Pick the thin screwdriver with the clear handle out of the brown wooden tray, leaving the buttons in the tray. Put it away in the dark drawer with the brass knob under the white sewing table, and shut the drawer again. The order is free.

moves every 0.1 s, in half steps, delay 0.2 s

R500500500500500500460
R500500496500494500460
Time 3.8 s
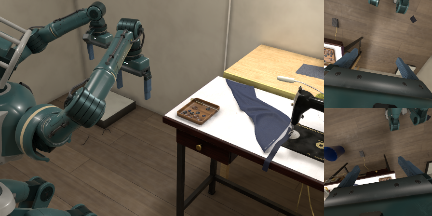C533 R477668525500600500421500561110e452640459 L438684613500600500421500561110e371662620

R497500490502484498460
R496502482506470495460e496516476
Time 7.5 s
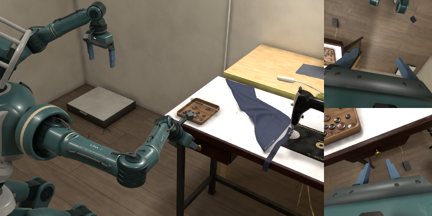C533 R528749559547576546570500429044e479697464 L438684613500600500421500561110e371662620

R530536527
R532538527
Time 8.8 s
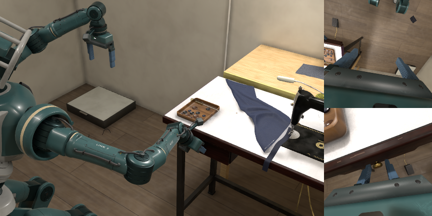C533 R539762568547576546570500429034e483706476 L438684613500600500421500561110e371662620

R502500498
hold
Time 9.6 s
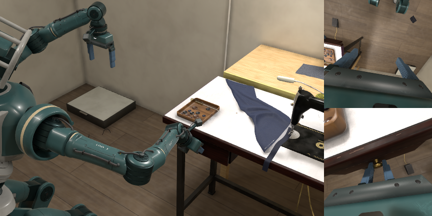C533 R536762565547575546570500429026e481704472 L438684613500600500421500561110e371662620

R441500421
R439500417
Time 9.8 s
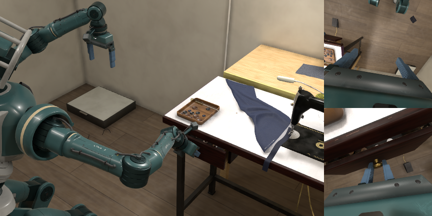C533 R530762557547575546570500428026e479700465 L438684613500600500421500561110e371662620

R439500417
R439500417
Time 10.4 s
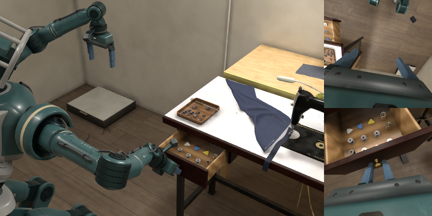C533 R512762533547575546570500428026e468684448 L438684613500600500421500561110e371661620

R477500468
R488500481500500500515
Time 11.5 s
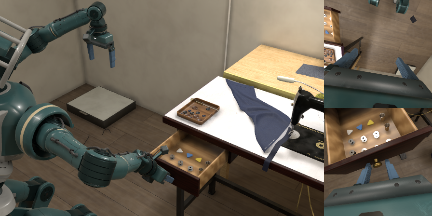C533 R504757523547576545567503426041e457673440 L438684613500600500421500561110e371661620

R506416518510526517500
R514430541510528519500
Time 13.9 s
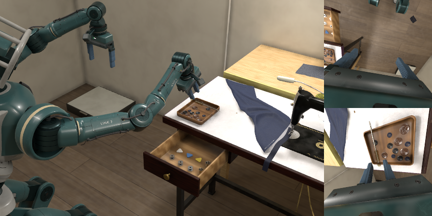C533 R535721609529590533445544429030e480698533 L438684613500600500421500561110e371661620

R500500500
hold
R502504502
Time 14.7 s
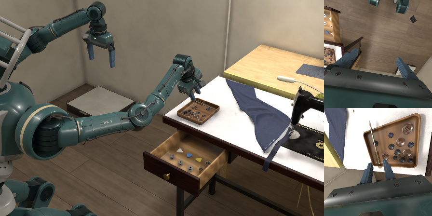C533 R536725610529590533445544429030e479699534 L438684613500600500421500561110e371661620

R509530511
R507524509
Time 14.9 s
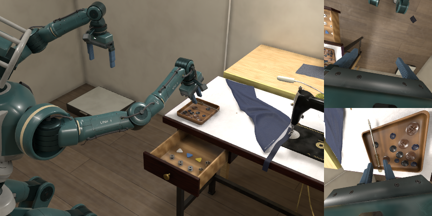C533 R538729612529590533445544429030e478699536 L438684613500600500421500561110e371661620

R505514506
hold
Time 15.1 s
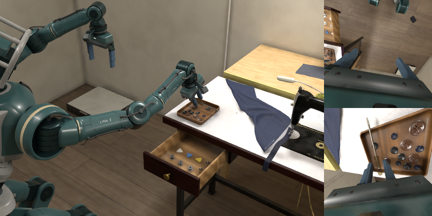C533 R539733613529590533445544429030e476699539 L438684613500600500421500561110e371661620

hold
R500500502500500500471
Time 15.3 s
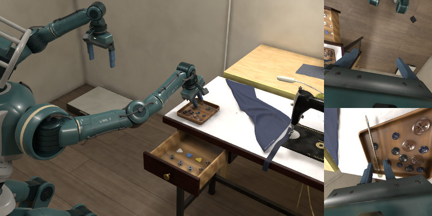C533 R540734613529590533445544429030e476699539 L438684613500600500421500561110e371661620

hold
hold
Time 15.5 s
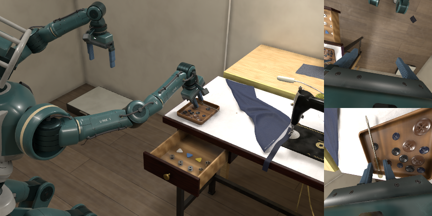C533 R540734614529590533445544429030e476699539 L438684613500600500421500561110e371661620

hold
hold
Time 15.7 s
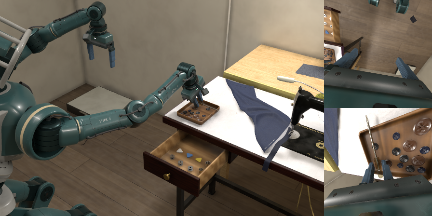C533 R540734614529590533445544429018e476699540 L438684613500600500421500561110e371661620

hold
hold
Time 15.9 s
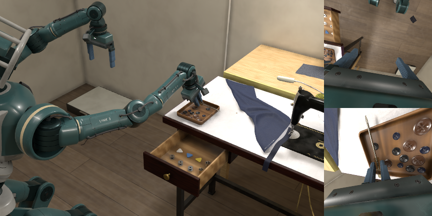C533 R540734614529590533445544429014e476699540 L438684613500600500421500561110e371661620

hold
R498480496
R493460493
R493450491
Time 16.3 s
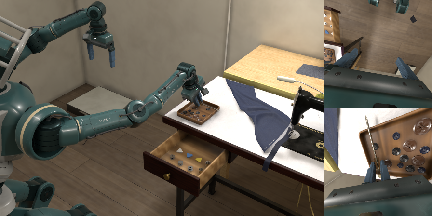C533 R540734614529590533445544429014e476699540 L438684613500600500421500561110e371661620

R495454492
R496472496
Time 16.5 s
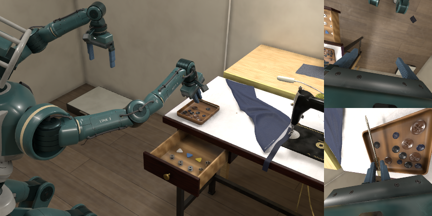C533 R539727612529590533445544429014e477697538 L438684613500600500421500561110e371661620

hold
hold
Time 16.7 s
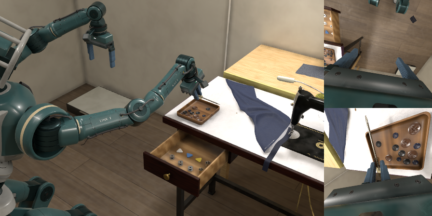C533 R538724612529590533445544429014e477696538 L438684613500600500421500561110e371661620

hold
R492500479498500502500
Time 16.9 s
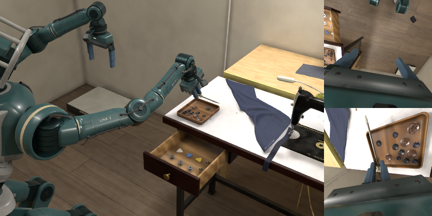C533 R538724612529590533445544429014e477696538 L438684613500600500421500561110e371661620

R482500453496500504500
R471500424495500506500
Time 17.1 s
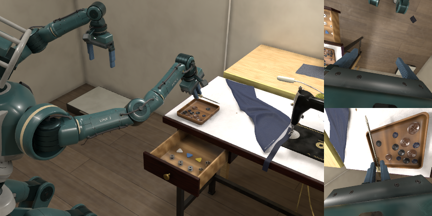C533 R537724610529590533445543429014e478697536 L438684613500600500421500561110e371661620

R462500405493500507500e532538401
R457502395493500509500
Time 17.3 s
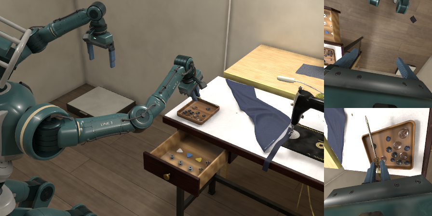C533 R535724605528591532444542429014e480699532 L438684613500600500421500561110e371661620

R455504393491500509500
R457502395491500509500
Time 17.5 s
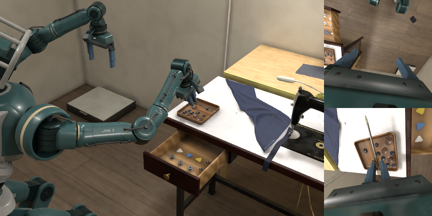C533 R531724594526592529443539428014e483704521 L438684613500600500421500561110e371662620

R457506395491500509500
R459524401491500509500
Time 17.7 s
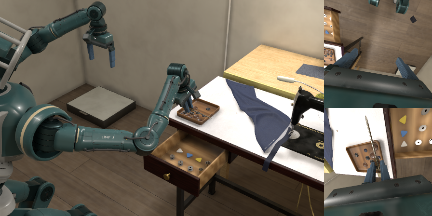C533 R526724583523594526442535426014e485707510 L438684613500600500421500561110e371662620

R466546413491500509500
R479572440493500507500
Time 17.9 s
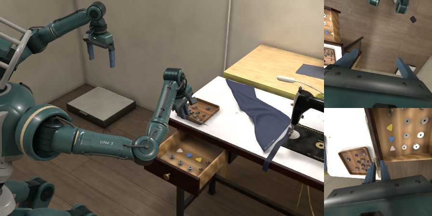C533 R521725571521595524441532425014e486709500 L438684613500600500421500561110e371662620

R491594467497500506500
R499604490498500504500
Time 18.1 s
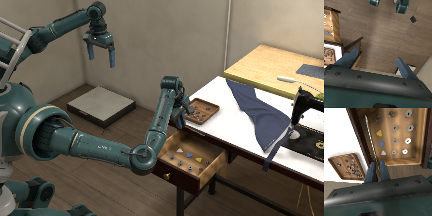C533 R518731563518596521440528425014e485710490 L438684613500600500421500561110e371662620

R504602502
R504582504498500500500
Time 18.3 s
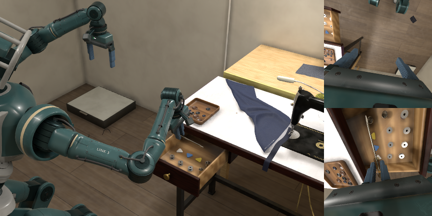C533 R518746560516597520440525424014e482714483 L438684613500600500421500561110e371662620

R504560502
R504542502
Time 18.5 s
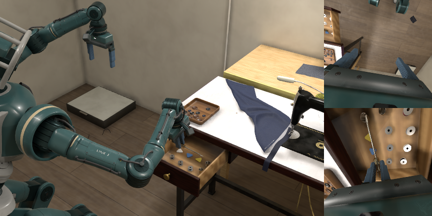C533 R518755561516597519440524424014e481717483 L438684613500600500421500561110e371662620

R502534502
R502526502
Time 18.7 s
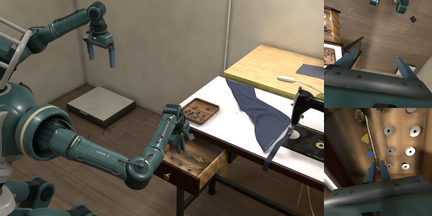C533 R518759561516597519440524424014e481718483 L438684613500600500421500561110e371662620

R502520502
R502514500
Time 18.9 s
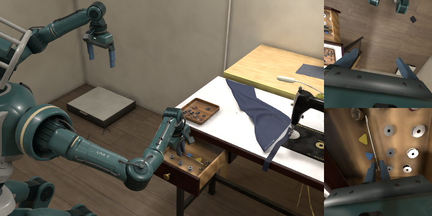C533 R519763561516597519440524424014e480719483 L438684613500600500421500561110e371662620

R500508500500500500515
R500502500500500500510
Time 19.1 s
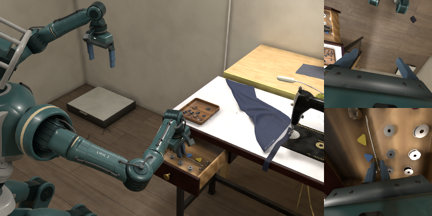C533 R519765561516597519440524424014e480720483 L438684613500600500421500561110e371662620

R500500500
hold
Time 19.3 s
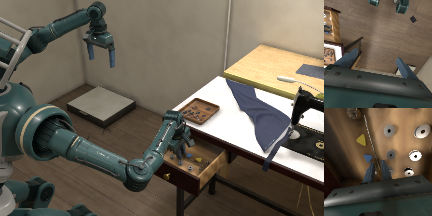C533 R519765561516597519440524424024e480720483 L438684613500600500421500561110e371662620

hold
hold
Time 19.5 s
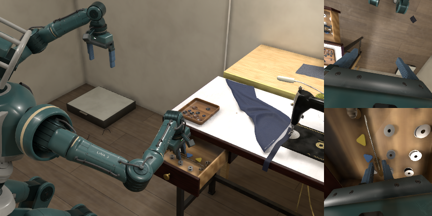C533 R519765561516597519440524424024e480720483 L438684613500600500421500561110e371662620

hold
R498478498
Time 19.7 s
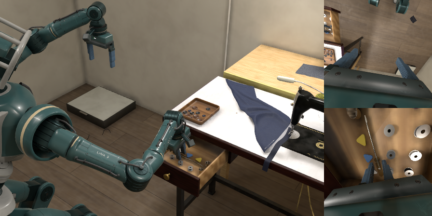C533 R519765561516597519440524424024e480720483 L438684613500600500421500561110e371662620

R496452496502502498500
R495426492504502496500
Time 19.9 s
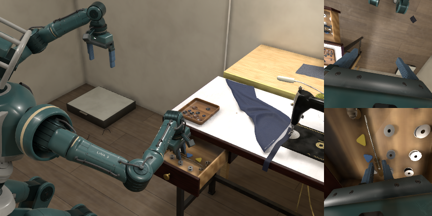C533 R519765561516597519440524424024e480720483 L438684613500600500421500561110e371662620

R490414483506500495476
R481418464509500491500
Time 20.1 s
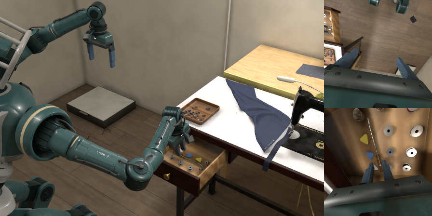C533 R518758561517597519440526425024e481718482 L438684613500600500421500561110e371662620

R473436444511500489500
R470464432511500489500
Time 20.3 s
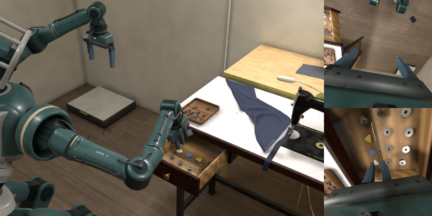C533 R516746556521595523440531426009e481712475 L438684613500600500421500561110e371662620

R470486432511500489500
R468496430511500489500e446334410
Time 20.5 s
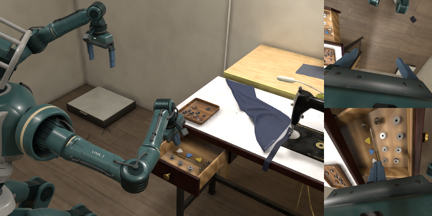C533 R514742551524593526442536427000e480708470 L438684613500600500421500561110e371662620

R465500425513500487500
R465500415515502487500e411354441
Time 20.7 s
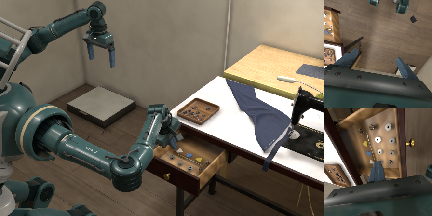C533 R509741542530590531444543429000e472685453 L438684613500600500421500561110e371662620

R460502407515502487500
R462506409515500487500
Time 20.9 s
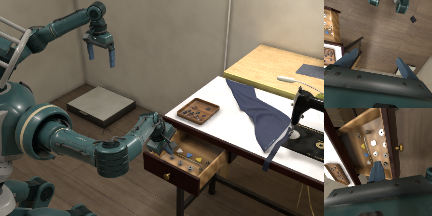C533 R506742535534588534446548431000e468675450 L438684613500600500421500561110e371661620

R469528424513500487500e426478458
R477554444513502487500
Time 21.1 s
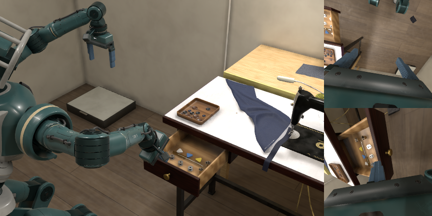C533 R502742524539583539448555434000e457662444 L438684613500600500421500561110e371662620

R490576473511500489500
R502584502507500491500
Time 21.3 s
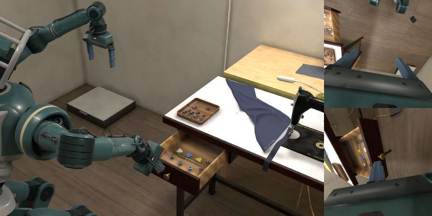C533 R498748516545578544452563439000e446662437 L438684613500600500421500561110e371662620

R514564521504500496500
R521532528
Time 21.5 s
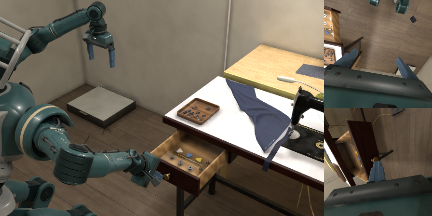C533 R498757516547575547454566441000e448673434 L438684613500600500421500561110e371662620

R518512525
R516504521
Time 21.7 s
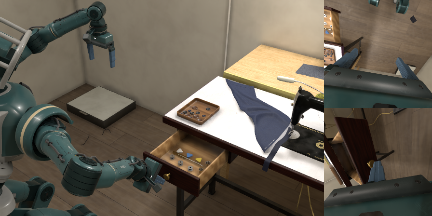C533 R501761519547574548455567441000e452677435 L438684613500600500421500561110e371662620

R518500523
R523500528
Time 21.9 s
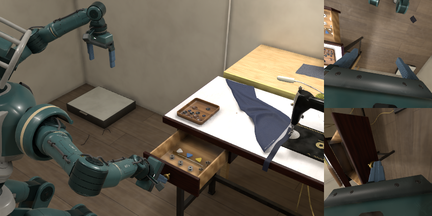C533 R502761521547574548454567441000e453678436 L438684613500600500421500561110e371662620

R529500538
R538500547
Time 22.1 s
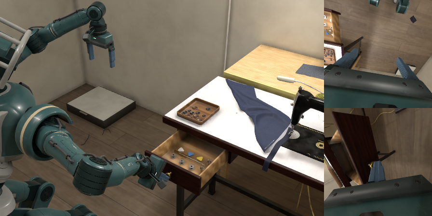C533 R505761524547574547454567441000e457680439 L438684613500600500421500561110e371662620

R545498554
R547498560
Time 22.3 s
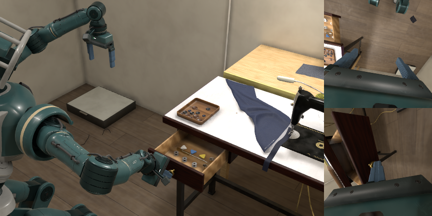C533 R507761528547574547454567441000e459681440 L438684613500600500421500561110e371662620

R550498562
R550498564502500498500
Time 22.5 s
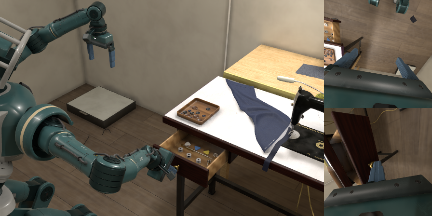C533 R512761534547575547454566441000e464684444 L438684613500600500421500561110e371662620

R550498564
R550498564
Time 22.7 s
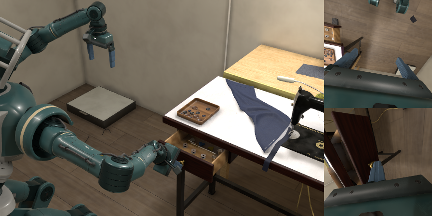C533 R519761543547574547454566441000e471690452 L438684613500600500421500561110e371662620

R550498564
R550498562
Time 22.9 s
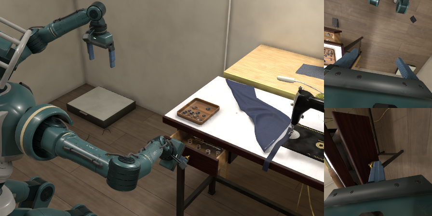C533 R523761548547574547455567441000e474692455 L438684613500600500421500561110e371662620

R543498555e525520552
R536498543
